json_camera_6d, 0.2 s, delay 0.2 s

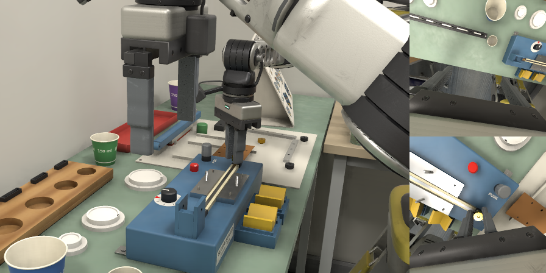R 62 39 1002, -4 95 31, -45 -30 84, 21. L -40 -13 499, -4 95 32, 31 -29 90, 110. Base. Camera 1261, 4 -95 -32
{"right": {"position": [0.062, 0.039, 1.002], "rotation": [-0.893, 0.106, -0.437, -0.448, -0.298, 0.843], "gripper": 0.021}, "left": {"position": [-0.040, -0.013, 0.499], "rotation": [-0.950, -0.135, 0.281, 0.309, -0.294, 0.904], "gripper": 0.110}, "base": [0.000, 0.000, 0.000]}

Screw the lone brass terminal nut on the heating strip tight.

{"right": {"position": [0.063, 0.039, 1.003], "rotation": [-0.889, 0.109, -0.445, -0.456, -0.298, 0.839], "gripper": 0.036}, "left": {"position": [-0.040, -0.013, 0.499], "rotation": [-0.950, -0.136, 0.281, 0.309, -0.294, 0.905], "gripper": 0.110}, "base": [0.000, 0.000, 0.000]}
